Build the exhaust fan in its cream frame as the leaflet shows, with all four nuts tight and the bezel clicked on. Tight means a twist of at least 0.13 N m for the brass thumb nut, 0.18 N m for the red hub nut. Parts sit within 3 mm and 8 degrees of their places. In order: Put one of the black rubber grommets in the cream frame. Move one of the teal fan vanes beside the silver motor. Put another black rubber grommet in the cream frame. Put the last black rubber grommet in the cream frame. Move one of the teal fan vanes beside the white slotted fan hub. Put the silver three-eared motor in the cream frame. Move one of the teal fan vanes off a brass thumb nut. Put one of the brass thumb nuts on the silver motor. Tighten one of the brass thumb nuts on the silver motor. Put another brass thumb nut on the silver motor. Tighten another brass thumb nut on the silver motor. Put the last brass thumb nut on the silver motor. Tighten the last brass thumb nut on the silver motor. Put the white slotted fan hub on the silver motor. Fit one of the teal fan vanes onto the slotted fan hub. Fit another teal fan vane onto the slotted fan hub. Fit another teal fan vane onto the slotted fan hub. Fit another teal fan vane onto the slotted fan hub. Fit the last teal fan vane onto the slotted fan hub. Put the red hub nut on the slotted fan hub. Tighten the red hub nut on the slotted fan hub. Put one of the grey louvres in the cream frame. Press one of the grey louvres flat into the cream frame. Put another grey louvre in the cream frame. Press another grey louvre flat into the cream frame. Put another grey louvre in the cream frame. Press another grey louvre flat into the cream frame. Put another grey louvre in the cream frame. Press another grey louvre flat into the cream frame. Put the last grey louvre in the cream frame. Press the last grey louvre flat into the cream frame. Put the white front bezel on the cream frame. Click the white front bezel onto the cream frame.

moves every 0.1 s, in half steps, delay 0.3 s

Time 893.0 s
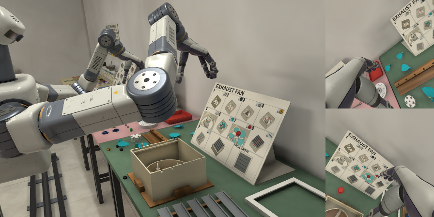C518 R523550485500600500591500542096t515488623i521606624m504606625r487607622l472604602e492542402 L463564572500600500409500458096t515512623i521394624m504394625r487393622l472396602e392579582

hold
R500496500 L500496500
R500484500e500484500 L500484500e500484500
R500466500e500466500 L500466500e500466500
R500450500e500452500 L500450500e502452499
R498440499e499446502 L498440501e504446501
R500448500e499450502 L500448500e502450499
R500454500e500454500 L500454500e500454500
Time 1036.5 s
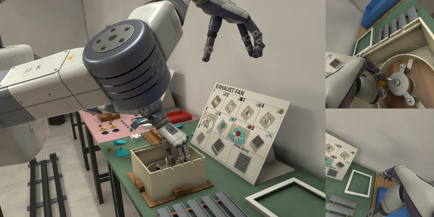C518 R539525422500600500598500519096t515488623i521606624m504606625r487607622l472604602e489517349 L503624479509600505423504563022t515472624i523435625m507435625r490460565l478460557e417583544

L501502504485436504500l501501501
L499502502494472502500
L500500500m499499501
hold
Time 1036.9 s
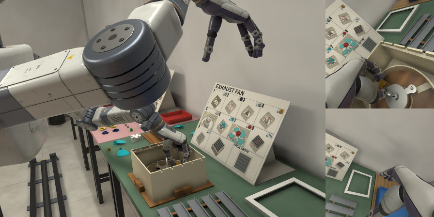C518 R539525422500600500598500519096t515488623i521606624m504606625r487607622l472604602e489517349 L503624480503600492400503496022t515472624i523435625m507435625r490460566l478460559e414595533

L502500499501500502500i500501500m499500501
Lt500496500i500505500m500505500
Li500505500m500506500
L500502500t500496501i500506500m500506500
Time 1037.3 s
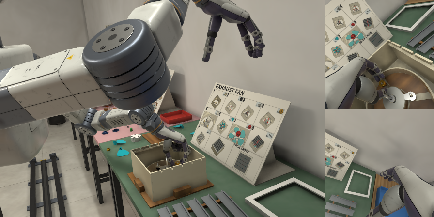C518 R539525422500600500598500519096t515488623i521606624m504606625r487607622l472604602e489517349 L503624480503599490401502484022t515472624i523435625m506435625r490460566l479461560e413597531

Lt500496500i500506500m500506500
Lt500501500i500506500m500501500
Lm500500499
Lt500492498i499503499m500505498l500500499
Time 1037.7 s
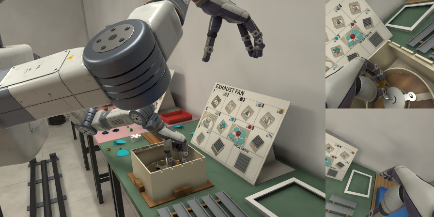C518 R539525421500600500598500519096t515488623i521606624m504606625r487607622l472604602e489517349 L503624480503599490401501484014t515469624i523440626m506440626r490460566l479461560e414597531

Lt501485496i499505497m500508497r500500497l500500497
L498500501504514499500t501484496i499506497m500508497
L499500498510536497500t501488497m500506497r500500497l501500497
L499500496517566495500r500500497l501499497
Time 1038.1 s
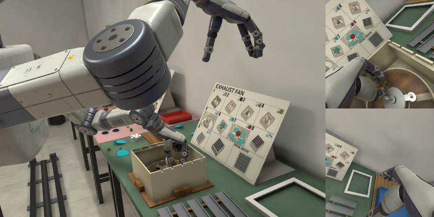C518 R539525421500600500598500519096t515488623i521606624m504606625r487607622l472604602e489517349 L504624480503599490401501484011t515468624i524443626m506442626r490460566l479461559e414597531

L498500494527594491500m500507497
L497500497526612489500r500500497l500500498
L498500499518614489500t501487496r500500497l500500498e517426558
L498500501507606494500t501485495i498507497m499509495l500500498
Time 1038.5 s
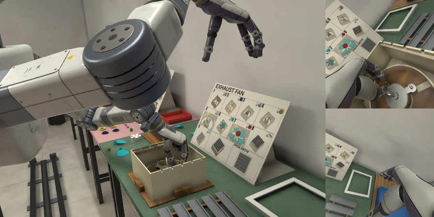C518 R539525422500600500598500519096t515488623i521606624m504606625r487607622l472604602e489517349 L503624480503600498401503514009t515466625i524443625m506442626r490460562l479460555e414594535

L501502504499600502500t501484494m499510495r500499498l500499498
L503502505494596510500r500499498
L505500503493602514500t502485495l500499499
L504500501494612516500
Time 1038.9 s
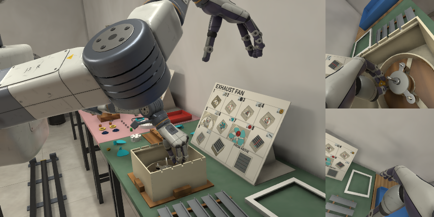C518 R539525422500600500598500519096t515488623i521606624m504606625r487607622l472604602e489517348 L503624479510599504437503578009t515466624i524443625m506442626r490460558l479460553e418581545

L504500499498622515500i498509497r499499499l500499499
L503500497500624515500e618468412
L503498497503592510500
L502498499502546506500t500485495i498508497m499508496r500498499
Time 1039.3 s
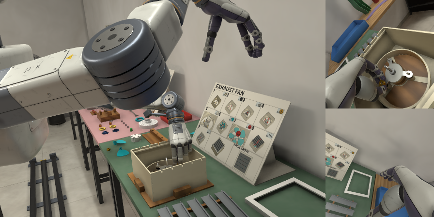C518 R539525422500600500598500519096t515488623i521606624m504606625r487607622l472604602e489517349 L503624480501600497502503600009t516466624i524442625m506442625r490459557l478459551e431576541

hold
hold
Lt498488497i499507498m500506498
Lt499493498i499504499m500503499
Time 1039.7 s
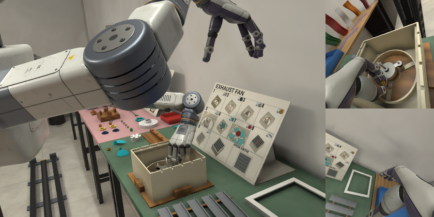C518 R539525421500600500598500519096t515488623i521606624m504606625r487607622l472604602e489517349 L504624480495600498551505586009t517466624i524442625m506443625r490457556l478458551e447571528

L500500500500490500500t500498500i500501500m500501500
L500500500499472498500t501501500i500499500m500499500
L498500501498438494500t501503500i500497500m500497500
L496502501500410492500t500505499i500494499m500493499r500501501l500500501e416516573
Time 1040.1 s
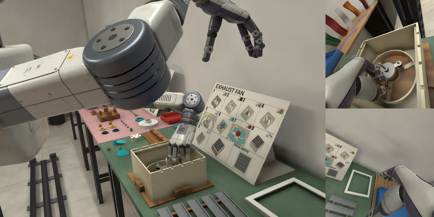C518 R539525421500600500598500519096t515488623i521606624m504606625r487607622l472604602e489517349 L504624480494600498550504586009t516466624i524442626m506443626r490457556l478458551e447571528

L496500501499396490500t499505499i500494499r500502504l500501504
L496500501501394487500t499502500i499495500r500501503l500501503
L496500499502402485500i499498500m501498500r500502506l501502505
L495500497504408483500t499499500r500501504l500500503
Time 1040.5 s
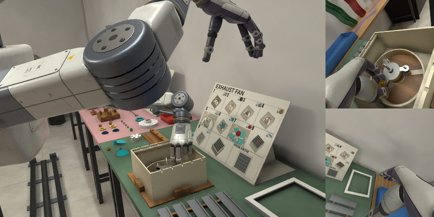C518 R539525422500600500598500519096t515488623i521606624m504606625r487607622l472604602e489517348 L504625480500600497508503600018t517470624i524437625m506438625r490457556l478458551e438574536

L496500493503408487500i500501500r500500504l500500503e441540505
L498500494500400494500t499500500r500500502l500500502e449578470
L501500498493394504500r500500502
L503498503484392508500r500500502
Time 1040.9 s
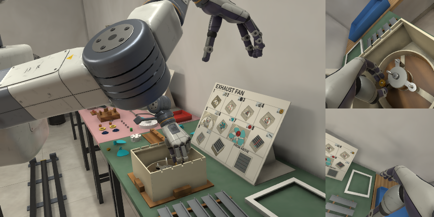C518 R539525422500600500598500519096t515488623i521606624m504606625r487607622l472604602e489517348 L503625480510599503446503584022t516471624i523434625m506435625r490459562l478460556e423575547

L503500505476392510500r500500502l501500501
L502502506471392509500
L501502504479418507500
L501502502491458504500l500501501
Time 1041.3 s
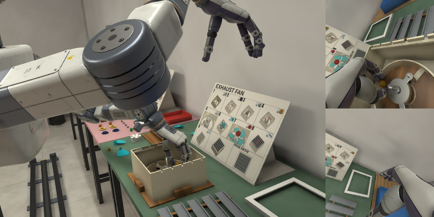C518 R539525421500600500598500519096t515488623i521606624m504606625r487607622l472604602e488517349 L503624479505600501405504530022t515472624i523435625m507435625r490459565l478460558e415588540

hold
hold
L501502502t500498500i500502500m499501501
L501502502500500500500t500495500i500505500m500504500
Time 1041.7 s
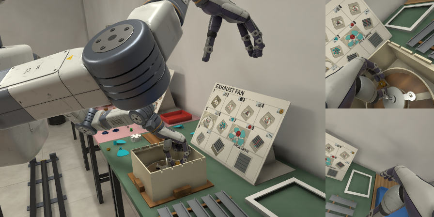C518 R539525421500600500598500519096t515488623i521606624m504606625r487607622l472604602e489517349 L503624479503599490401501484022t515472624i523435625m507436625r490459566l479461559e414597531

Lm500504500
Lt500496500i500505500m500505500
Lt500501500i500505500m500505500
L500500500i500505500m500505500
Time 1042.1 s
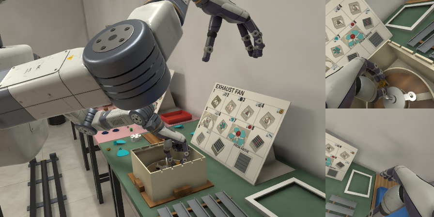C518 R539525422500600500598500519096t515488623i521606624m504606625r487607622l472604602e489517349 L503624480503599490401501484016t515469624i524438625m506438625r490459566l479461560e414597531

Lt500497499i500501499m500501499
Lt501489497i499502498m500503498r500500499l500500499
Lt501484495i499505498m499505497r500500497l501500497
Lt501483495i499507498m499507497
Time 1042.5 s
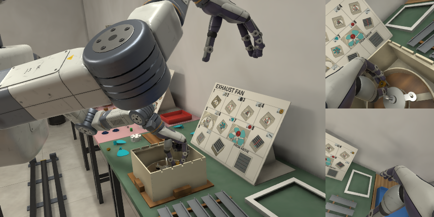C518 R539525422500600500598500519096t515488623i521606624m504606625r487607622l472604602e488517349 L504624480503599490401502484013t515470625i524442626m507442626r490459566l479461560e414597531

Lr500500497l501499497
Lr500500497l501499497
hold
L502500499504516499500r500500497l500500498
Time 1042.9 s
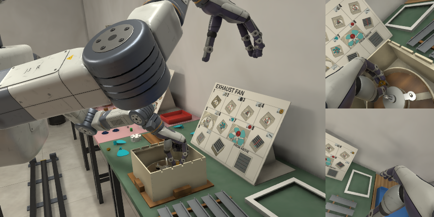C518 R539525422500600500598500519096t515488623i521606624m504606625r487607622l472604602e489517349 L503624480503599490401501484010t516466624i524442625m506442625r490459563l479461557e414597531

L501500498510538497500
L501500496519570495500r500499497l500500498
L498500494529598491500
L499500496526610489500
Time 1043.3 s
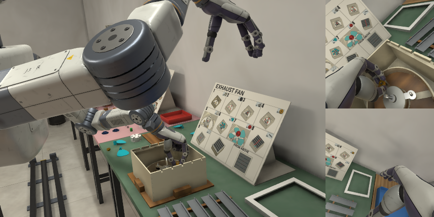C518 R539525422500600500598500519096t515488623i521606624m504606625r487607622l472604602e489517349 L503624480503600491401502487009t515466624i524442625m506442625r490459560l479460554e414597531

L499500498516612490500r499499498l500499499
L500500500505606497500e527434541
L501500504497600503500
L503500503492596510500r500499499l500499499
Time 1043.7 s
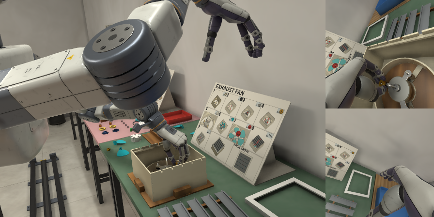C518 R539525422500600500598500519096t515488623i521606624m504606625r487607622l472604602e489517349 L503624479508600506415503552009t514466624i524443625m506442625r490459558l479460552e416587541

L505500503493602514500
L506500500496614516500i498508497
L506500498498620515500
L503500495502622514500e617470410
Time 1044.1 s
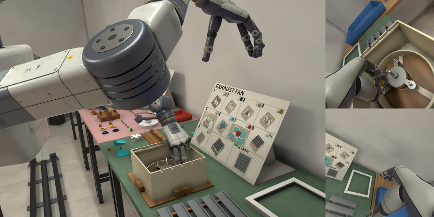C518 R539525421500600500598500519096t515488623i521606624m504606625r487607622l472604602e488517349 L503624480507600499467503594009t515465624i524442625m506442625r490458556l478459551e423577545

L503500495503588510500
L501498498502544506500
hold
hold
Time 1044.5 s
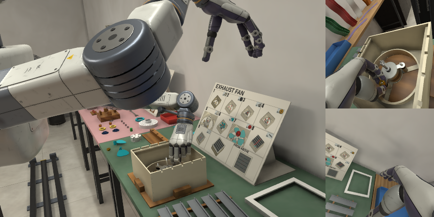C518 R539525422500600500598500519096t515488623i521606624m504606625r487607622l472604602e489517349 L504624480496600497542504591009t515465624i524442625m506442625r490457556l478458551e442573532

L499500498t500489496i498508497m500504498
hold
hold
L499500498t501487496
